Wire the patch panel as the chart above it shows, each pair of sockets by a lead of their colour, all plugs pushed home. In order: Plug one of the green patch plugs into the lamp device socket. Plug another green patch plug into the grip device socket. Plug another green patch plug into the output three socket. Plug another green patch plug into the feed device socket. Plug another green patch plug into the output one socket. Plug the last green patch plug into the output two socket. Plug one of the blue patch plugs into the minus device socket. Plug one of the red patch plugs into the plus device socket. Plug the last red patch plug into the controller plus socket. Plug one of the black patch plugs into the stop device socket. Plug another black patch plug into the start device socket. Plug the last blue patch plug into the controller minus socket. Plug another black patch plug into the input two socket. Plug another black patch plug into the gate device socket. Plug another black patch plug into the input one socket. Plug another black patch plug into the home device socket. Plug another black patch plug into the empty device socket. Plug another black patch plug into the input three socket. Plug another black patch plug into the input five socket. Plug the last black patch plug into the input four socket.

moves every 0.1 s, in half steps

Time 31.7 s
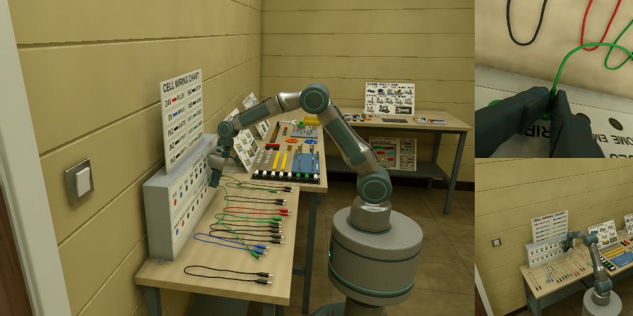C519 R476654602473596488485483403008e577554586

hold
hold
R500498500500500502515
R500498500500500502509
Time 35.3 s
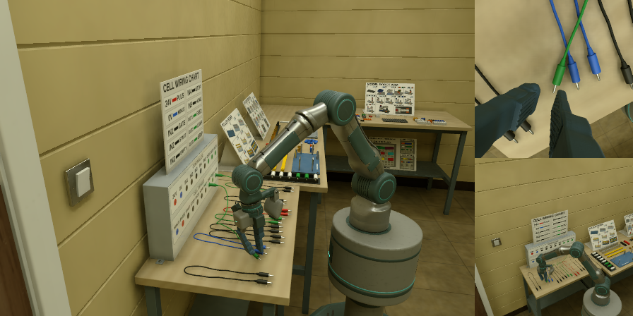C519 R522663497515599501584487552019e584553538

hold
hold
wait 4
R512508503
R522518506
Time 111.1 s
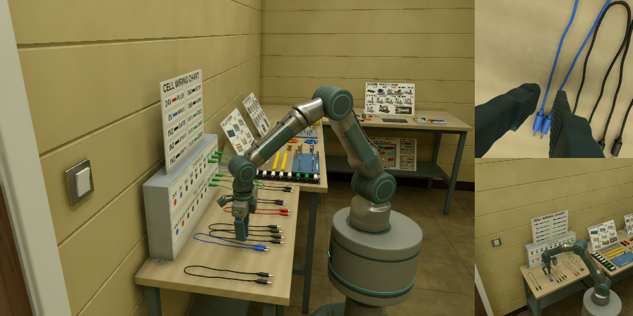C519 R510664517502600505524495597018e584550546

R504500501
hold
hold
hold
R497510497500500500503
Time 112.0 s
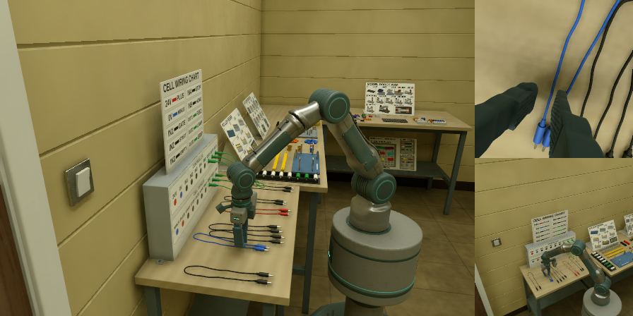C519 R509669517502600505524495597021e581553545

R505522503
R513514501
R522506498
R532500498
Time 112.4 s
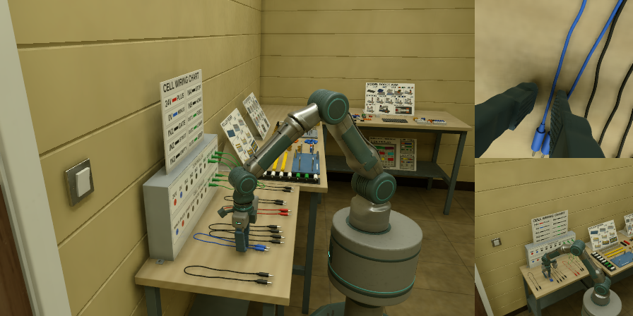C519 R511673517502600505525495597021e580553545

R537498499
R541496498500502500500
R540496496500502498500
R537494492499500490500
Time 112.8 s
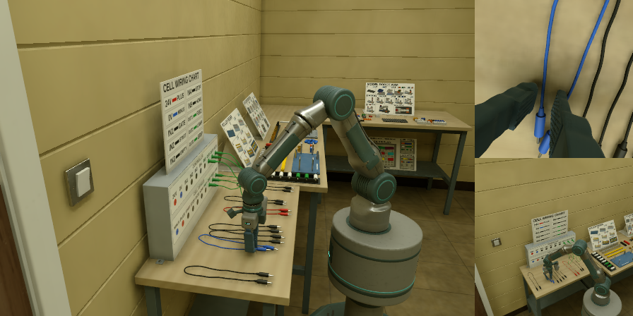C519 R519673516502600505525495597021e585550545

R533494493503502481497
R524494496511504470500
R516494498517504464492
R506496498522504469500
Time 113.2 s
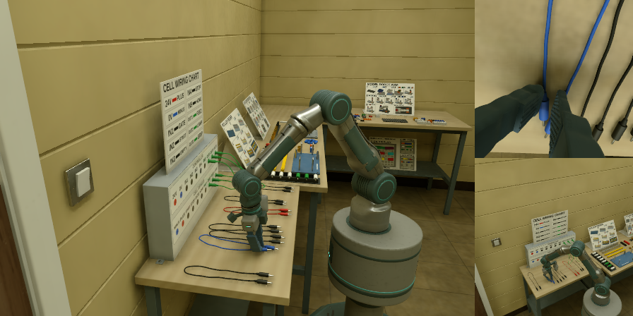C519 R524672515521597511525483595013e580554541

R502500501527504477497
R503504501525502486500
R502508499520500491500
R503508501511500496500
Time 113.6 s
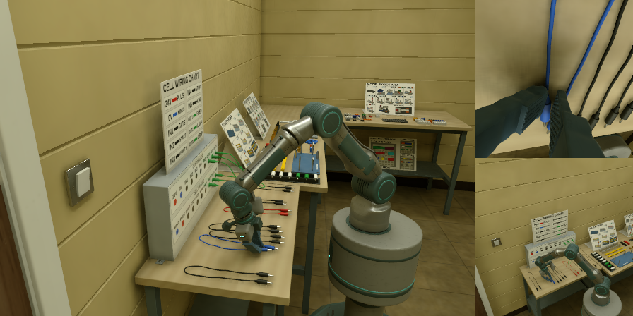C519 R524673514533590527524464590010e573563535

R503508503504500499497
R503510503
R501510504500500500495
hold
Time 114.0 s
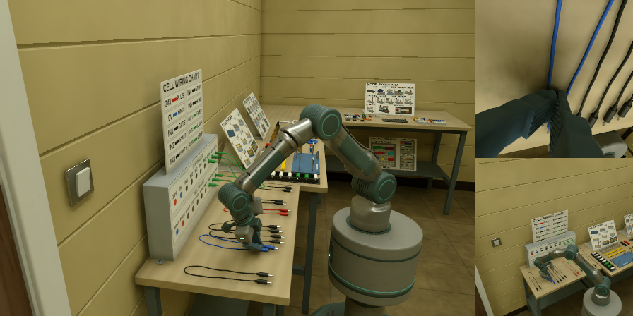C519 R524673514534590529524462589000e572564534

R503508503
hold
R503504503
R503492503
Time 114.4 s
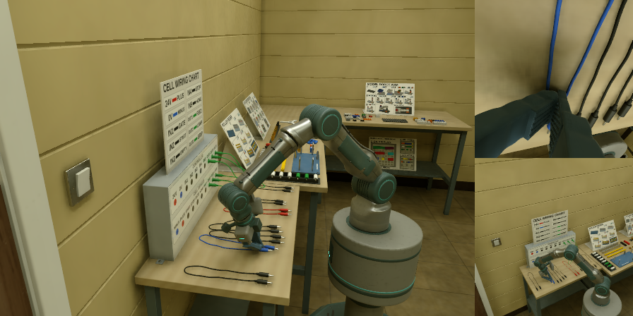C519 R524673514534589529524462589000e572564534

R503478501
R500460496
R501452491
R502468495
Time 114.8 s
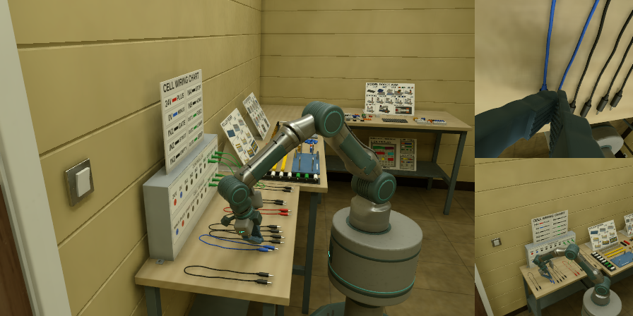C519 R523665513533590529524462590000e574561535

R502488499
hold
hold
R497488510493494509519
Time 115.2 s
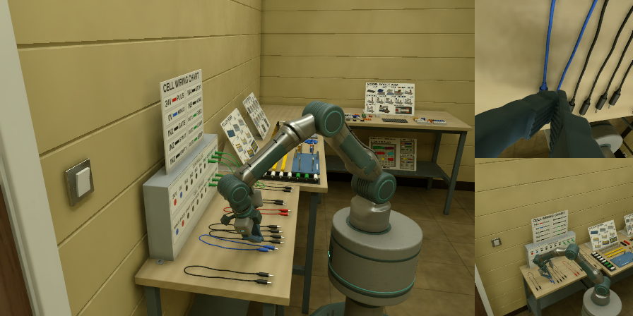C519 R523665513533590529523463590000e574561535

R491480516485488518500
R491478511476482527500
R492488500468478533500
R495498495469480533500
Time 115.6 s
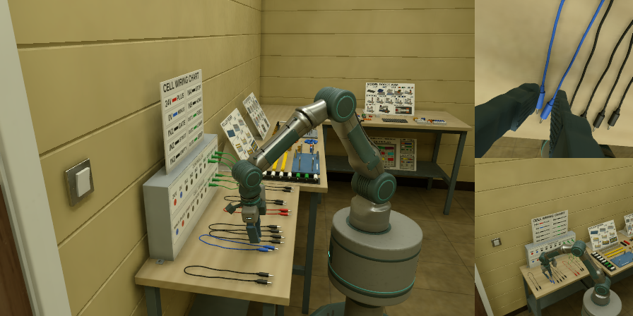C519 R521662514511598514516485598019e585551542

R499506496475486527500
R500506498486492516500
R502500500495498505500
hold
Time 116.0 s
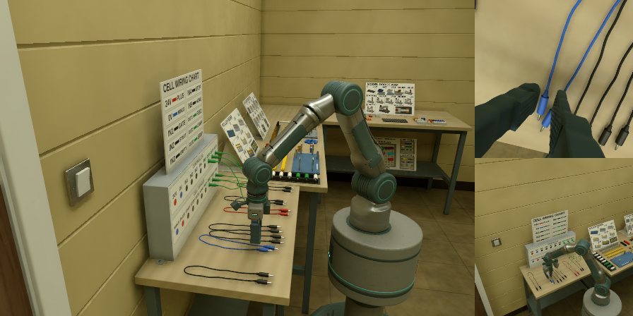C519 R521663514501600505512495599019e591546546

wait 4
R502498502
hold
hold
R500510500500500500503
R500524498
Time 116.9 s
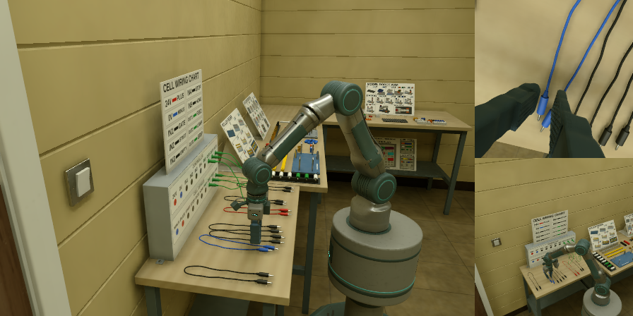C519 R521664514501600505512495599019e590547546

R500528500
R500526502500500502505
R500524502
R504522501498500500497
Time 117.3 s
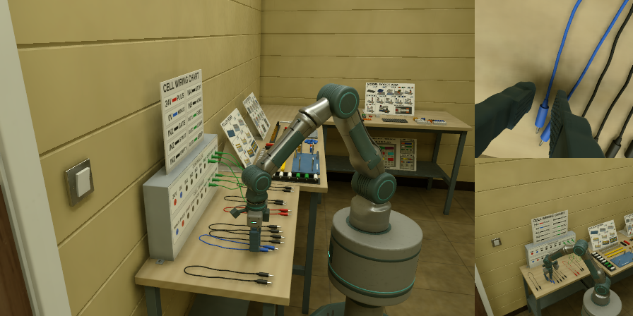C519 R520671514501600505512495599024e587549544

R506514501
R510504501
R516500500
R524496499502500500500
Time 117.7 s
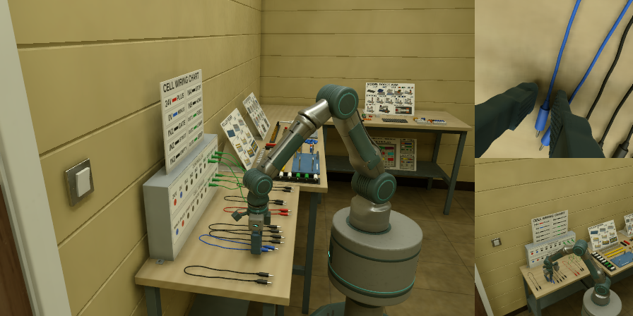C519 R522673514501600504512495599021e587549544

R526494499503500492500
R524494499505502479500
R516494500512504470500
R508492501520504467503
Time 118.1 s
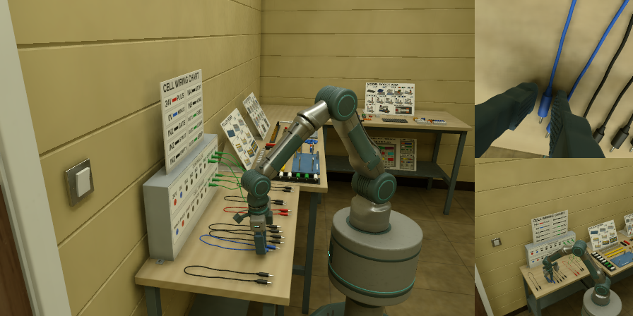C519 R526672513514599510512489599021e584551542

R504492501525504474503
R502494502526502484491
R502498502519500491500
R502504502511500496489
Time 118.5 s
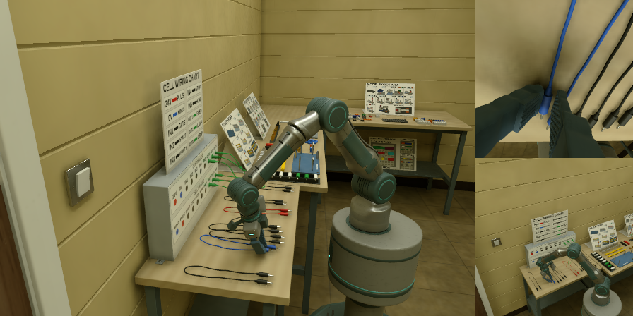C519 R526672513528593525511471595014e577558536

R503506504512502498500
R502508502516500499500
hold
R502506500504500499497
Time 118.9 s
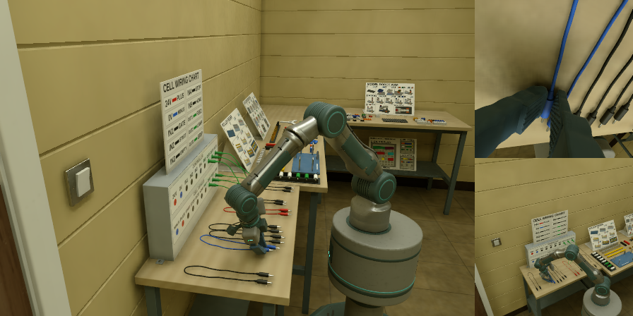C519 R527673514529590534511462592010e575561532

R502508502
hold
hold
R502508500
R502506500
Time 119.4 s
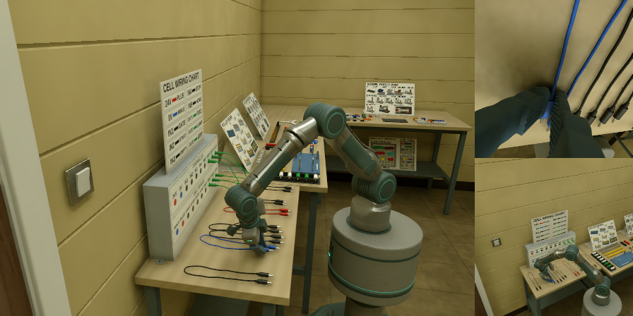C519 R527673514529589534511461591007e575562532

R502504500
R502492500
R502478498
R503460495
R503452493
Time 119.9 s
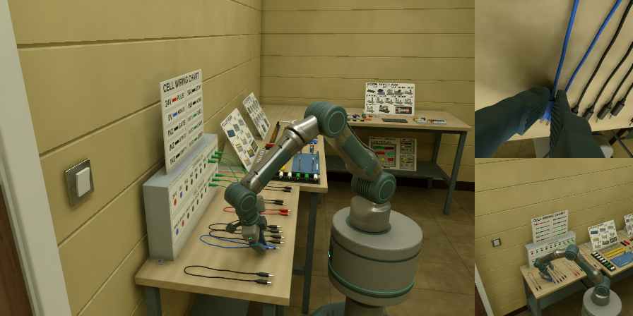C519 R526669513529589534511462592007e576560533

R503466495
hold
hold
hold
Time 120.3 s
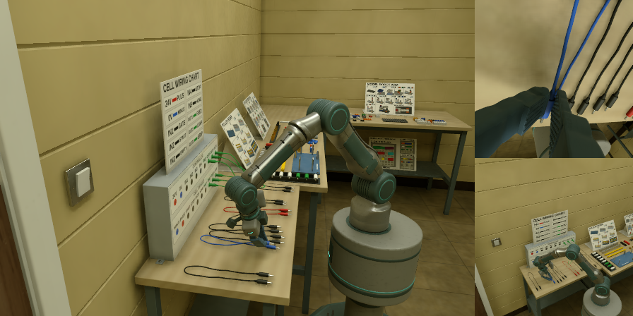C519 R527665512529590534511462592007e578559533

R483480496498516500500
R465464491498532500500
R458466489496550501500
R459476487496562501500
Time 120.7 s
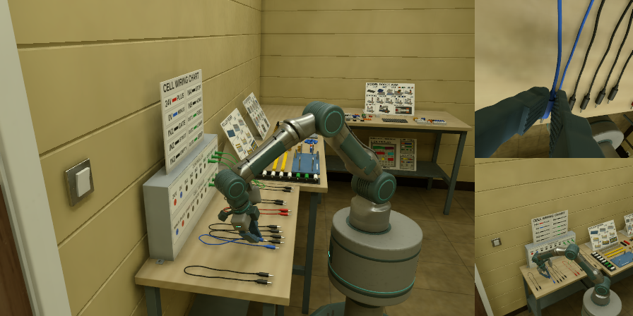C519 R520660510535590525531463588007e573562535

R462484489495568503500
R463488490495570503500
R467490491495570504500
R466492490496568504500
